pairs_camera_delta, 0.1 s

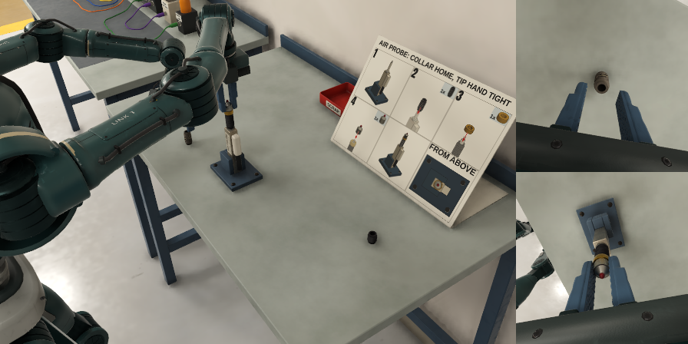R -71 -158 1236, 7 78 62, 89 -33 32, 18. L -199 -133 1445, 7 78 62, -65 -44 62, 37. Base. Camera 850, -7 -78 -62

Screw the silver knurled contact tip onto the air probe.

R: rotation rx=+0.0 ry=+0.3 rz=+0.2 grip=+17 | L: position x=+0 y=+0 z=+0
